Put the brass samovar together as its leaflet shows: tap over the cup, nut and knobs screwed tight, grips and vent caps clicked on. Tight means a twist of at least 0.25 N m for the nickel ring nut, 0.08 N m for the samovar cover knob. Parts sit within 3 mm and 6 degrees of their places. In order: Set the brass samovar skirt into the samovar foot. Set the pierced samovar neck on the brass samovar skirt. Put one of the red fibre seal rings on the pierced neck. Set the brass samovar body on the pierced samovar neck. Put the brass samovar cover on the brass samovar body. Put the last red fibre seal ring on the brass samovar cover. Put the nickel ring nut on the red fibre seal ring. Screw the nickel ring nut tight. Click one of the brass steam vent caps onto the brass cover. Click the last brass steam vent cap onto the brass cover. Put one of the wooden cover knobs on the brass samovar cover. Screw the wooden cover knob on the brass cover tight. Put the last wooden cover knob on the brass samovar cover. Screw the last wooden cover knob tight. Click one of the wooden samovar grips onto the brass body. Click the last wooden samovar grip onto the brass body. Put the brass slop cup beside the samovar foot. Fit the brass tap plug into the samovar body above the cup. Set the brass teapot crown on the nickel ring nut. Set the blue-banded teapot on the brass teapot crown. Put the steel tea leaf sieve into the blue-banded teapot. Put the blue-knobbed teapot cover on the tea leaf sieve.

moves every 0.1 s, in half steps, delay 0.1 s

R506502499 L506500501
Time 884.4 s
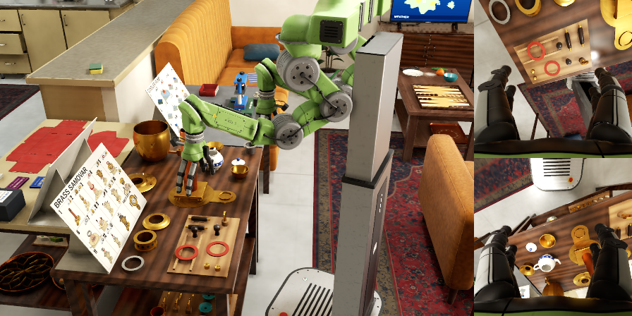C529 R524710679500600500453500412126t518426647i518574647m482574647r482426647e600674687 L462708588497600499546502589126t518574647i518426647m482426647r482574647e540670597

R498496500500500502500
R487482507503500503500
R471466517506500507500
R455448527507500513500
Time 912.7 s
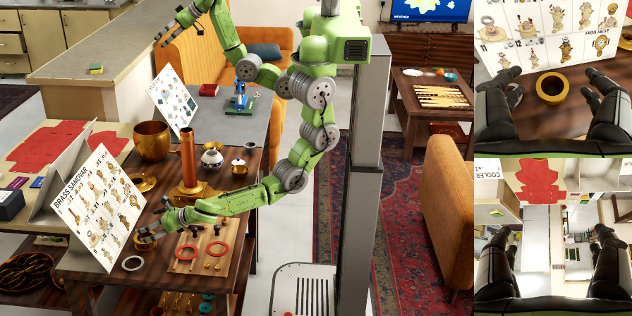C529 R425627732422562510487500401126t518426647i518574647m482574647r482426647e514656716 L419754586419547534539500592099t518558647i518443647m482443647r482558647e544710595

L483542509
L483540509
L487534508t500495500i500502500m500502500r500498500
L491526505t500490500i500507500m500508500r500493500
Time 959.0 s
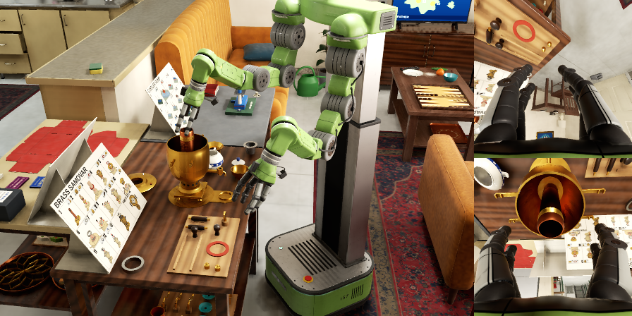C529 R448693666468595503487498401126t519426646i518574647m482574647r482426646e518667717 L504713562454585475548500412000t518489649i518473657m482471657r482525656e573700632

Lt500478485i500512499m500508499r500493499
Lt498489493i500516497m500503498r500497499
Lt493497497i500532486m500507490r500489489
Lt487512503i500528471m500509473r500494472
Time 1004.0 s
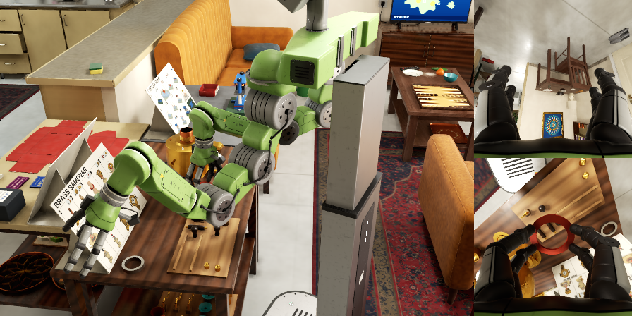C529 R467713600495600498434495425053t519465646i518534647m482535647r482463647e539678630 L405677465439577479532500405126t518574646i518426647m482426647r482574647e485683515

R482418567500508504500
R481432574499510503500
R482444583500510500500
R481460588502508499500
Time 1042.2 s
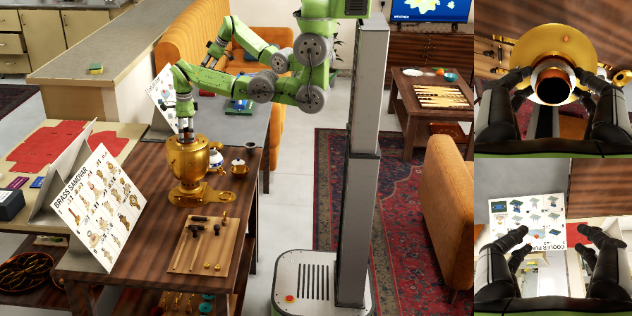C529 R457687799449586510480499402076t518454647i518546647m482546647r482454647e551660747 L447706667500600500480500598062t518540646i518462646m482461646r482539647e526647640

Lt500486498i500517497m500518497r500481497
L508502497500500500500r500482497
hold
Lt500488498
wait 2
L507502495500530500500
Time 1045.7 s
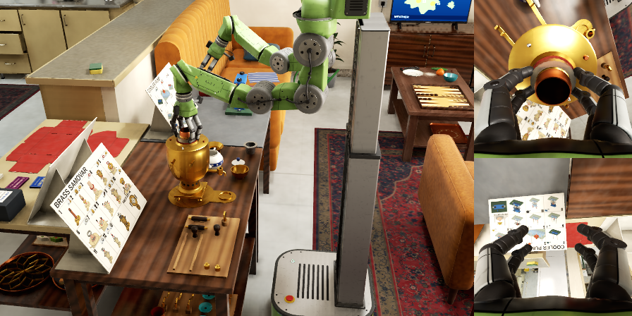C529 R457687799449586510480499402076t518454647i518546647m482546647r482454647e551660747 L447706667500600500568500427059t518538646i518463646m482462646r482538646e524658641

L505500495500536502500
L505500495498536500500
L505500495498534500500
L505500495500534500500
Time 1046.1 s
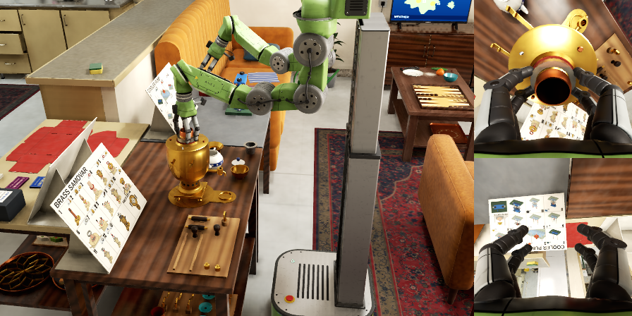C529 R457687799449586510480499402076t518454647i518546647m482546647r482454647e551660747 L447706667500600500546500411059t518538646i518463646m482462646r482538646e524659641

L505500495500536500500
L505500495500536502500
L505500495500536502500
L505500495500536500500
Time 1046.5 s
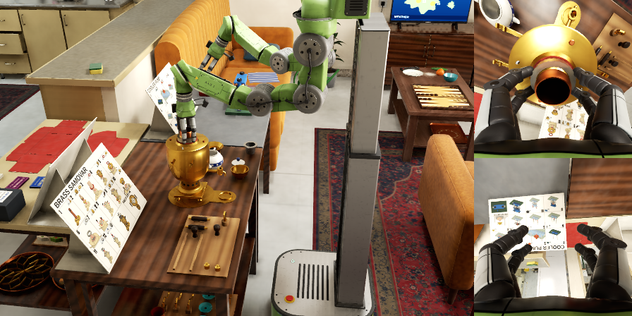C529 R457687799449586510481499402076t518454647i518546647m482546647r482454647e551660747 L447706667499600500521501402059t518538646i518463646m482462646r482538646e524660641

L505500495500536500500
L505500495500536500500
L505500495500536500500
L505500495500536500500
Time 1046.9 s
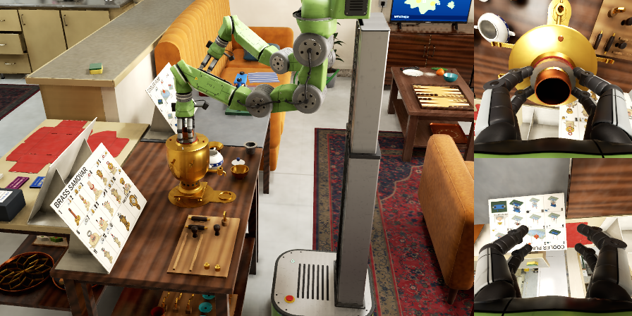C529 R457687799449586510481499402076t518454647i518546647m482546647r482454647e551660747 L447706667500600500494500400059t519538646i518462646m482462646r482538646e524661641

L505500495500536502500
L505500495500536502500
L505500495498538500500i501518497m501517497r501484497
L505500495498538500500
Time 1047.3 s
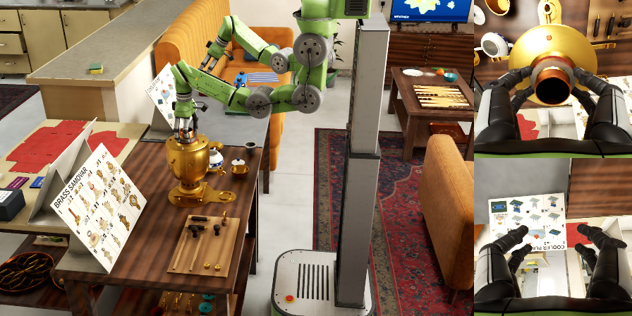C529 R457687799449586510480499402076t518454647i518546647m482546647r482454647e551660747 L447706667499600500468500405060t519537646i518461646m482463646r482537646e524662641

L507500495500538500500
L509500494500538500500
L509500494500538500500i501520497m501516497r501486498
L507500495500540500500
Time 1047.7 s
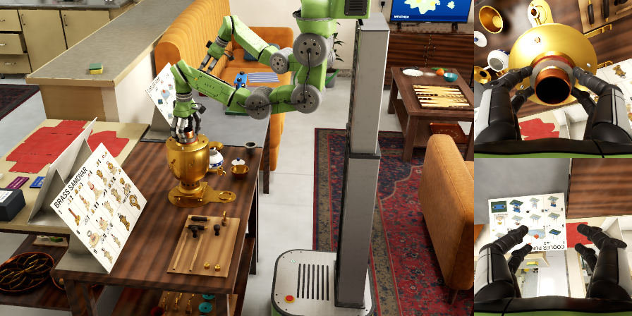C529 R457687799449586510480499402076t518454647i518546647m482546647r482454647e551660747 L447706667499600500445500417058t519536646i518463646m482464646r482536646e524663641

L507500495500540500500i501518497m501516497r501485498
L507500495500540500500
L507500495500538500500
L507500495500530500500
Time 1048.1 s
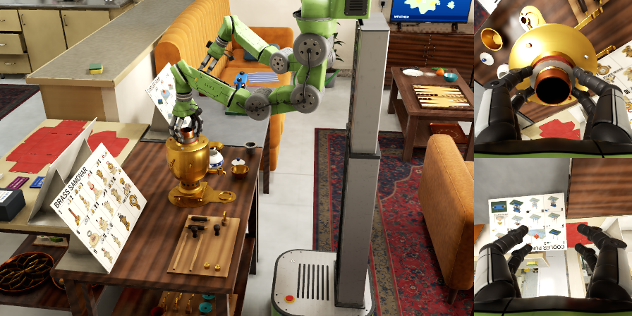C529 R457687799449586510481499402076t518454647i518546647m482546647r482454647e551660747 L447706667499600500425500434058t520536646i518463646m482463646r482537646e523664641

L507500495500522500500i501518497m501516497r501485498
L507500495500518500500i501518497m501516497r501485498
L507500495500516500500i501518497m501516497r502485498
L507500495500514500500i502517497m502516497r502485498
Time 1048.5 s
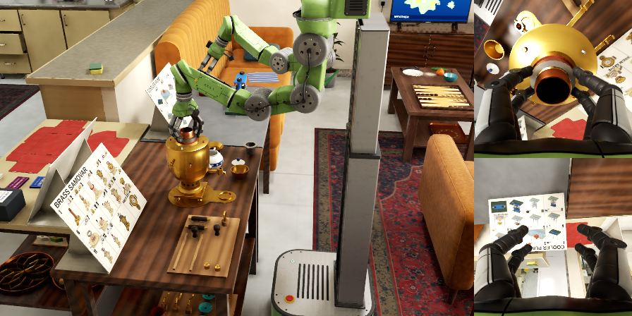C529 R457687799449586510481499402076t518454647i518546647m482546647r482454647e551660747 L447706667499600501417500444058t520537646i518463646m482463646r482537646e523664641

L507500495500516500500i502517497m502516497r502485498
L507500495498526500500i502517496m502516497r502485497
L507500495498534500500i502518497m502516497r502485497
R505498495 L507500495502492500500i502517497m502516497r502484497
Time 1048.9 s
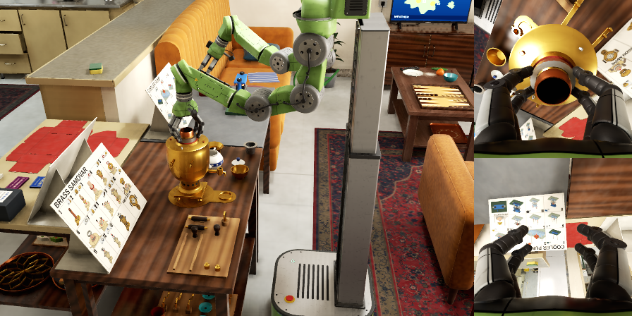C529 R457687799449586510481499402076t518454647i518546647m482546647r482454647e551660747 L447706667499600500410499457058t520537646i518463646m482462646r482537646e523665641

Li502517497m502517497r502484497
L506500497i502516497m502518497r502484498
Li502516497m502518497r502484498
Li502516497m502518497r502484497
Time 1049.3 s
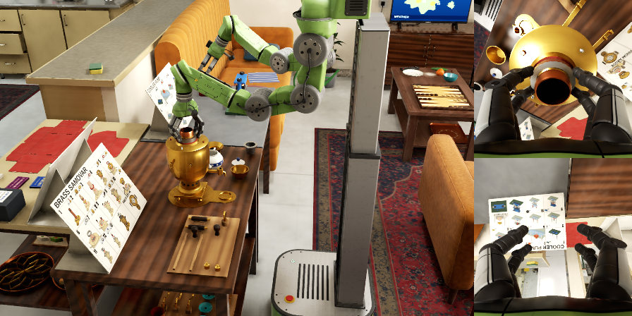C529 R457686798449586510481499402076t518454647i518546647m482546647r482454647e551660747 L447706667499600501414500449057t519537646i518464646m482462646r482537647e523664641

L506500497500496500500t499486497i502521495m502523495r502478495
L506500497500486500500t499483496i502526493m502528493r502474493
L506500497500472500500i502526493m502528493r502474493
L506500497500456500500i502526494m502528493r502474494
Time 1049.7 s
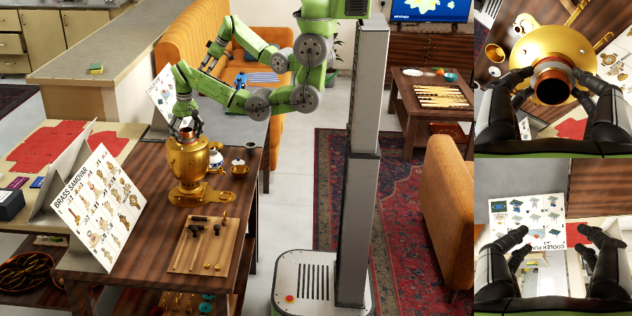C529 R457686798449586510481499402076t518454647i518546647m482546647r482454647e551660747 L447706667499600500419500442056t518536646i518464646m482463646r482536646e523664641

R506502497 L506500497500444500500i502526493m502528493r502475494
L506500497500430500500i502526493m502528493r502475494
L506500497500420500500t500483497i502527493m502527493r502474494
L506500497500420502500i502527493m502527493r502474494
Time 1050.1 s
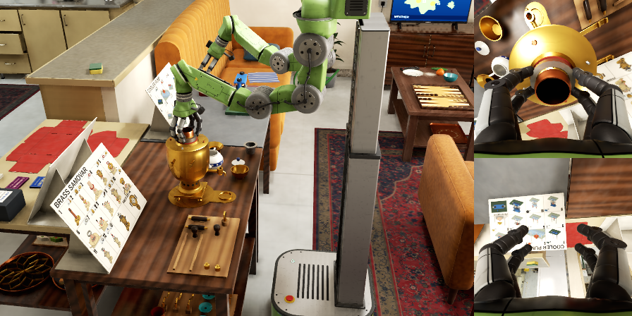C529 R457686798449586510480499402076t518454647i518546647m482546647r482454647e551660747 L447706667499600500454499411057t518536646i518464646m482463646r482537646e524661641

L506500497500430500500t500489498i501518497m501518497r501483497
L506500497502460498500t500497500i500504500m500504500r500496500
L506500497502486498500t500501500i500499500m500499500r500501500
Lt500501500i500499500m500499500r500501500
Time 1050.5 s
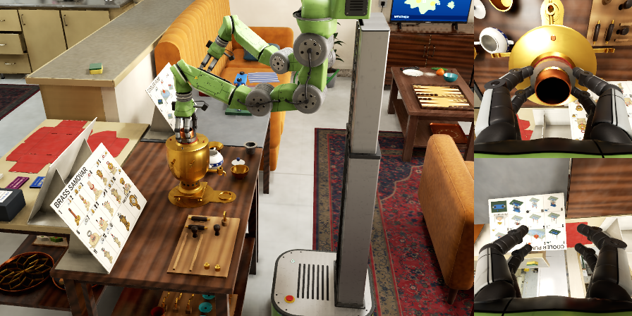C529 R457686798449586510481499402076t518454647i518546647m482546647r482454647e551660747 L447706667500600500483500401060t518537646i518462647m482462646r482538647e524659641

Lt500502500i500499500m500499500r500502500
L508500497t500502500i500499500m500498500r500502500
Lt500507500i500494500m500493500r500507500
Lt500512500i500487500m500488500r500512500
L508504497t500515500i500483500m500485500r500515500
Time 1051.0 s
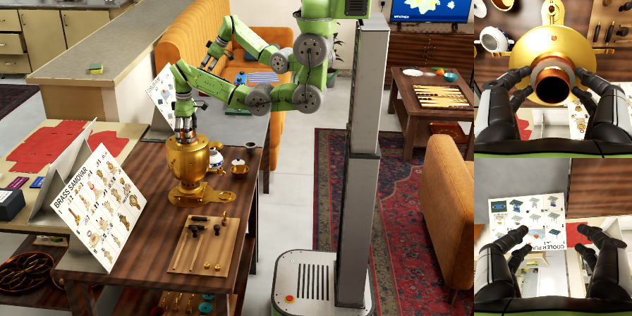C529 R457686798449586510481499402076t518454647i518546647m482546647r482454647e551660747 L447706667500600500484500401075t518546646i518455647m482455647r482545647e524659641

L508510497t500516500i500483500m500483500r500517500
L506516497t500515500i500486500m500485500r500515500
L506516497
L506510497500498500500
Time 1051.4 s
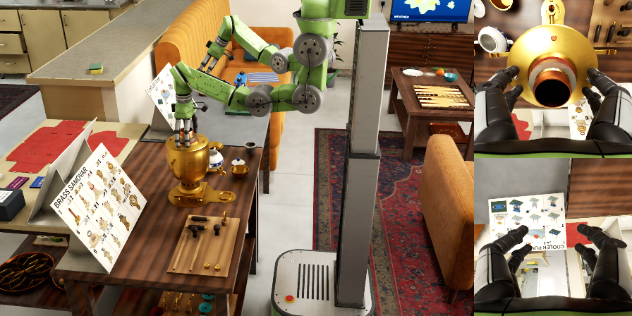C529 R457686798449586510481499402076t518454647i518546647m482546647r482454647e551660747 L447708667500600500484500401113t518565647i518436647m482436647r482564647e524660641

L508506497500490500500t500501500
L508502499500482502500
L508500499500482502500
L508500497500486500500
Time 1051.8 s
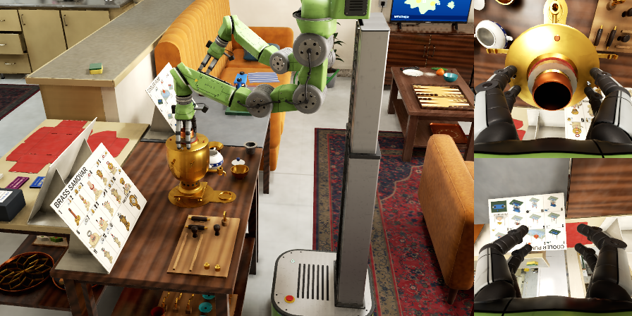C529 R457686798449586510481499402076t518454647i518546647m482546647r482454647e551660747 L447709667500600500494500400115t518566647i518435647m482435647r482565647e524660641

L506502497500488500500
L506502497500490500500
hold
hold
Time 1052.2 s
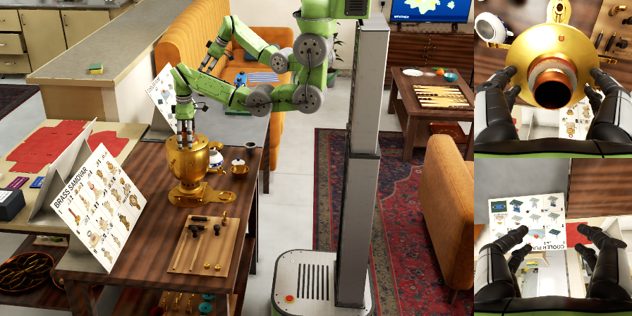C529 R457686798449586510480499402076t518454647i518546647m482546647r482454647e551660747 L447709667500600500500500400115t518566647i518435647m482435647r482565647e524660641

Lr500501499
Li500499499
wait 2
L508502497500494500500i500499500r500501500
L506502497
L506502497502492500500i500499500e459498511
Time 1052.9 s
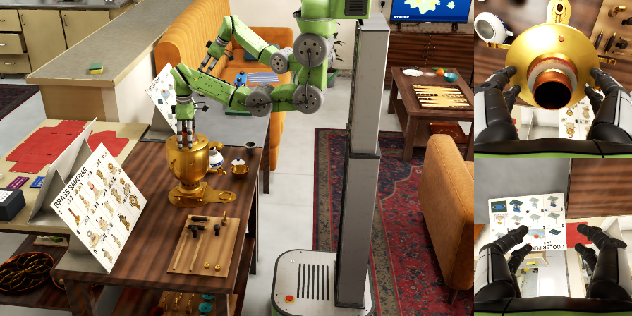C529 R457686798449586510481499402076t518454647i518546647m482546647r482454647e551660747 L447709667500600500502500400115t518566647i518435646m482435647r482566646e524660641

L506502497502492500500
hold
L504504499500496500500r500498501
L506504499
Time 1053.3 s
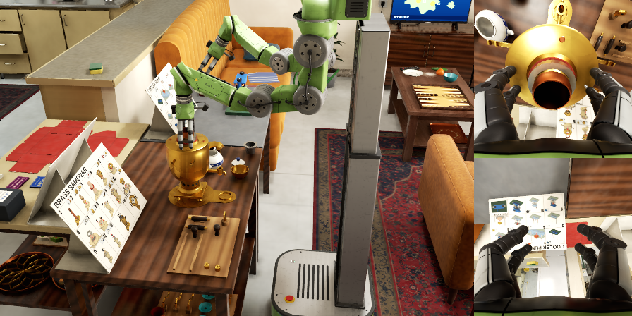C529 R457686798449586510480499402076t518454647i518546647m482546647r482454647e551660747 L447708667500600500504500400116t518566647i518434646m482435647r482568646e524660641

Lr500497501
hold
Lr500496502
hold
Li500500501r500495502
R505502495t500502500i500497500m500498500r500502500 L506504499500500500500
R503504483502494498500t500508500i500492500m500492500r500508500 L506498499500508500500r500495501
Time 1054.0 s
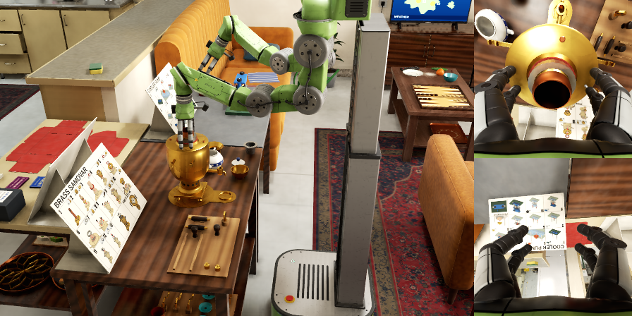C529 R457686798449586510481499402075t518454647i518545647m482546647r482454647e551660747 L447708667500600500504500400116t518566647i518434647m482435647r482567647e524660641

R503508469501484496500t500512500i500488500m500488500r500511500 L504494501502518500500t500497500i500503500m500502500r500499501
R505514444503472491500t500512500i500488500m500488500r500512500 L504494499502530500500t500492500i500508500m500508500r500501500
R505520422504462487500t500512500i500488500m500488500r500512500 L508498497500542500500t500489500i500511500m500511500
R504522404506454485500t500512500i500488500m500488500r500512500 L510498496500556500500t500491500i500511500m500511500r500502499
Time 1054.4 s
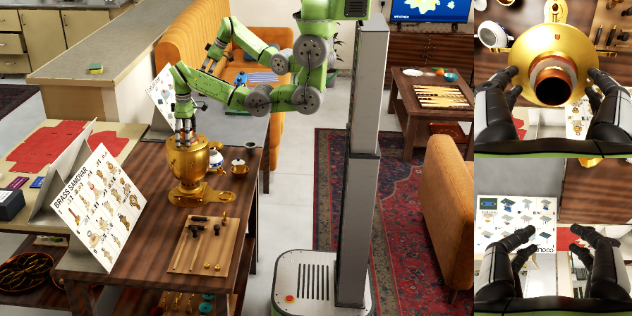C529 R457689787453588502500503400047t518469647i518532647m482533647r482467647e552660744 L447707667500600500482500402101t518558647i518441647m482442647r482567647e524660641

R506526390507446483500t500503499i500496499m500496499r500504499e465482486 L508498497500566500500t500494500i500511500m500511500
R505526386505444483500t500507498i500489497m500489497r500511497e461478484 L506498497500570502500t500496500i500511500m500512500
R503528386505444483500t500502500i500497500m500496500r500504500 L506498499500572502500t500496500i500510500m500505500
R503528386503442483500t500504499i500495499m500494499r500506499 L508500499500572500500t500495500i500504500m500505500
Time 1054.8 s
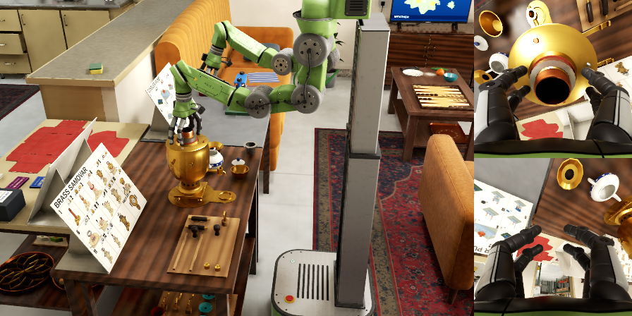C529 R458694763467594491540505409028t518477645i518522645m482522645r482478645e552658737 L447707667500600500435500424080t518551647i518455647m482455647r482568647e523662641

R504528388500442486500t500499501i500502501m500501501r500499501 L506498497500568500500t500494500i500503500m500503500
R504528388496444488500t500502500i500497500m500496500r500504500 L506500497500564500500t500494500m500503500
R504528388494444491500t500506499i500490498m500490498r500510498 L508498499500558500500t500504500i500503500m500503500r500496501
R504526388493442493500t500500501i500501501m500502501r500498501 L508498499500548500500t500501500i500510499m500509499r500488502
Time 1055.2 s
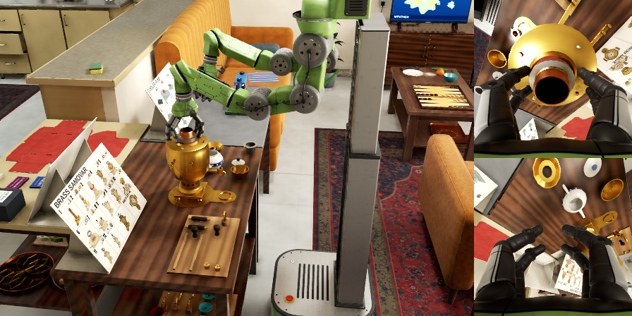C529 R458700738482596479575499434023t518480646i518519645m482518646r482482646e548656732 L447706667500600500407500464073t518546647i518458647m482458647r482567647e523664642

R506526390491442493500t500497501m500505501r500495501 L508500499500536500500i500501500m500501500r500495500
R504526392491444495500 L508500497500526500500t500497500m500498500r500494499
R504526400491450495500 L506500497500516500500t500495500r500492499
R504528414493460495500 Lt500491500r500490500
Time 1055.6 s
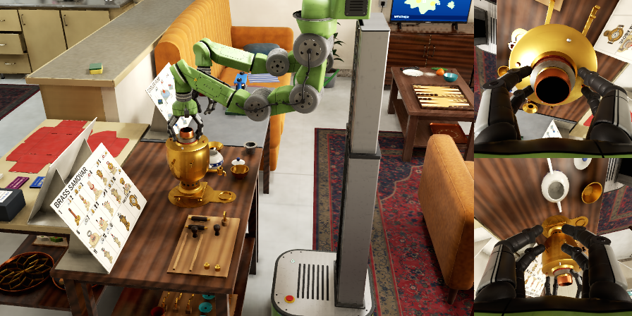C529 R459705715498595469595492471029t518477647i518522647m482522646r482477647e542655727 L447706667500600500401500485070t518545647i518459647m482458647r482557647e522664642

R504528428493472497500i500501500e439490484 L508502499500502500500t500490500r500489500
R507532442496484499500e450490494 Lt500489500r500489500e463500510
R507532454498492500500e453504488 Lt500499500r500489500e463498510
R507528466 Lt500502500r500488500
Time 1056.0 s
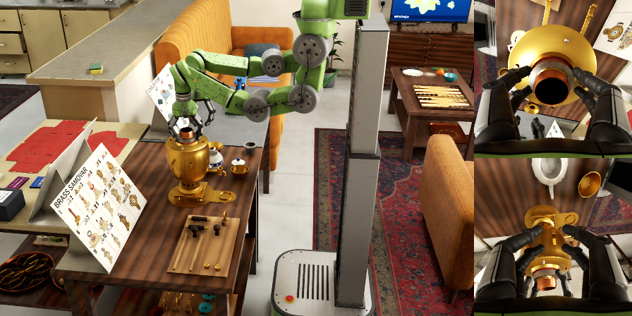C529 R459712701506594467598489486030t518477647i518523647m482523646r482477647e539655723 L447706667500600500401500486062t519537647i518459647m482457647r482543647e522665642

R505518481498498502500 Lr500488500
R507510491 Lt500496500i500505500m500505500r500498500
Lt500490498i500512498m500512499r500493498
Lt500486497i500519496m500519497r500485496
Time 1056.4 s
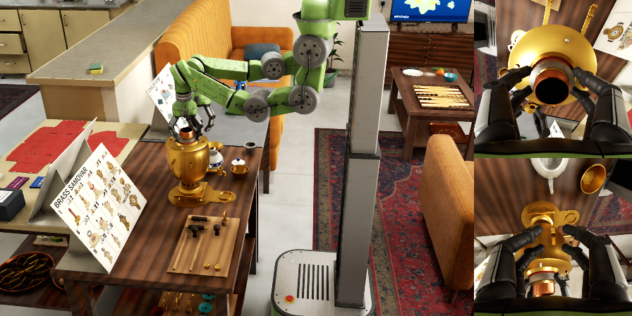C529 R459714698505594467599490487030t518477647i518523647m482523646r482477647e538656722 L447706667500600500401500486059t519536647i518462647m482460647r482537646e522665642

Lt500486497i500518497m500519497r500483497
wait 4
L508498501
hold
hold
R510516496 L508498501500474500500
R509528492 L508498501500444498500
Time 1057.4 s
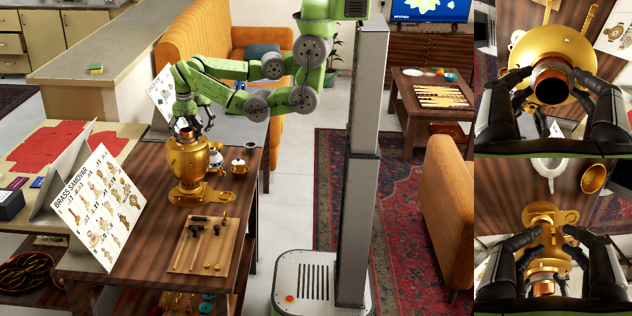C529 R459715698505594467599490487030t518477647i518523647m482523646r482477647e538657722 L447706667500600500402500478058t519536646i518462646m482461646r482536646e523665642

R510536488 L508498501500422498500
R508534488 L506500501500408500500
R511532490e459500499 L506500501500400500500r500485497e465484508
R509524492t500503500i500497500m500498500r500503500e459498499 L506500501500400500500
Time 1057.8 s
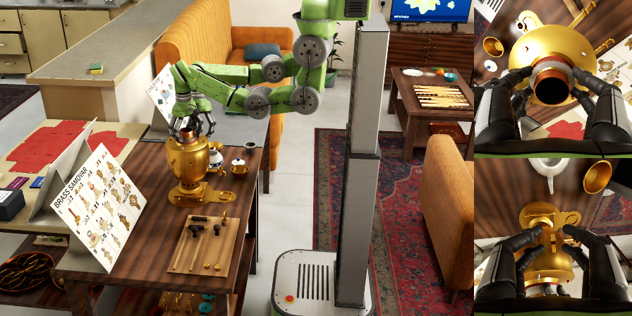C529 R459722696505594466599490487030t518477647i518523647m482523646r482477647e539659721 L447706667500600500436500423058t519536646i518462647m482461646r482536646e523662641

R508514497502502500500t500505500i500495500m500495500r500505500e459500499 L506500501500408500500
Rt500505500i500495500r500505500e460498501 L506500501500422500500t499490498i500513498m500513498r500488498
R506502501t500505500i500495500m500495500r500505500 L506498501500454500500t500497500i500504500m500504500r500496500
Rt500505500i500495500m500495500r500505500 L506498501500484500500t500501500i500499500m500499500r500501500
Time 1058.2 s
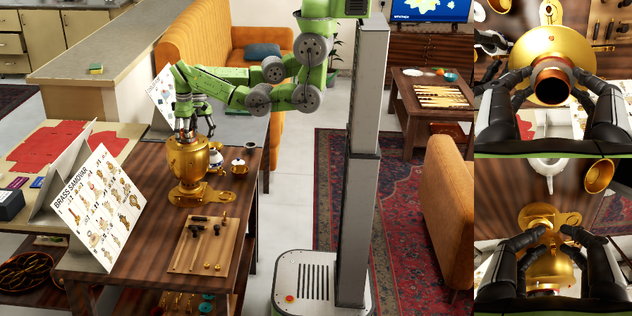C529 R459723695505594467598490486019t518483647i518518647m482518646r482482647e539661721 L447706667500600500485500401058t519536646i518462647m482461646r482537647e524659641

Rt500505500i500495500m500495500r500505500 Lt500501500i500499500m500499500r500501500
Rt500505500i500495500m500495500r500505500 Lt500501500i500498500m500498500r500501500
Rt500505500i500495500m500495500r500505500 Lt500501500i500498500m500497500r500502500
Rt500505500i500495500m500495500r500505500 Lt500505500i500494500m500494500r500506500
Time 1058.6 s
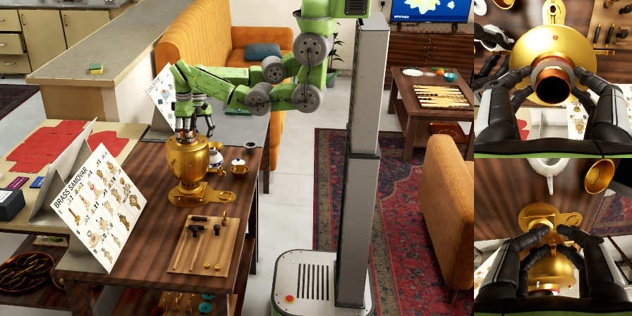C529 R459723695505594467598490486007t518489647i518512647m482512647r482488647e539661721 L447706667500600500487500401063t519539647i518460647m482459646r482539647e524659641

Rt500505500i500495500m500495500r500505500 Lt499512500i500489500m500490500r500512500
Rt500505500i500495500m500499500r500500499 Lt499517500i500485500m500486500r500515500
Rt500501500i500499500m500498499r500503499 Lt499517500i500483500m500483500r500517500
Rt500503498i500494497m500492497r500508497 Lt500515500i500484500m500483500r500516500
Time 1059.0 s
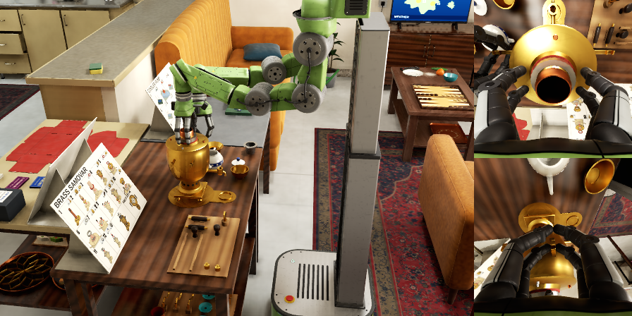C529 R459723695505594467598490486000t518494647i518508647m482511647r482489647e539661721 L447706667500600500486500401096t518557647i518445647m482444647r482555647e524659641

Rt500507496i500488494m500486494r500515494 Lm500490500
Rt500511494i500483491m500481491r500520491 Lm500497500
Rm500481491
Rr500519491
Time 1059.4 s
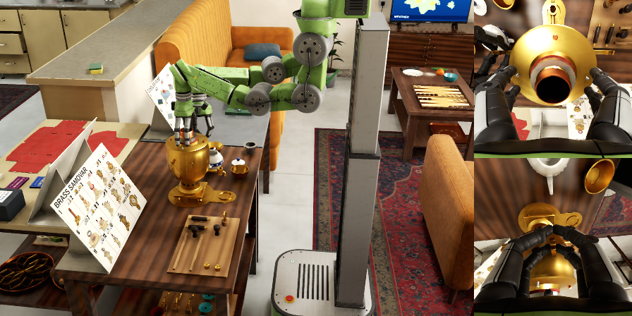C529 R459724695505594467598490486000t518495646i518506646m482509647r482491647e539661721 L447706667500600500486500401116t519566647i518434647m482435647r482565647e524659641

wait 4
R508502499
R508502499500502500500
R510502498 L508506499
R510502498500502500500 L508510499
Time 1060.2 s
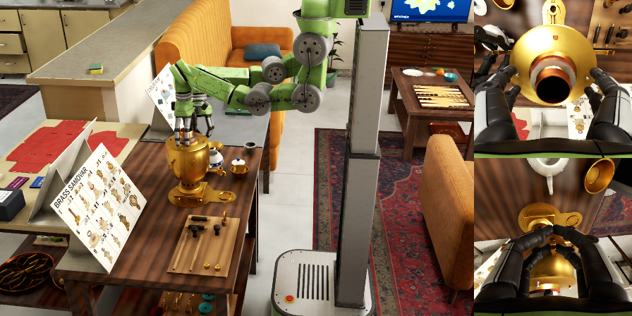C529 R460724695505594467598490485000t518495646i518506646m482509647r482490647e539661721 L447706667500600500486500401116t519566647i518434647m482435647r482565647e524659641

R510502498500502502500 L508514499
R510502498500502502500 L506514499
L508512499
L508508499
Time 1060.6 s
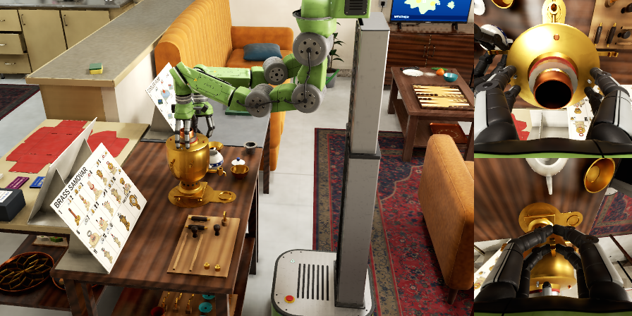C529 R460724695504594467598491484000t518495646i518506646m482509647r482490647e540662721 L447709667501600500486500401116t519566647i518434647m482435647r482565647e524660641

hold
hold
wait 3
L506502499500496500500
L506502501500494502500m500500499r500500499
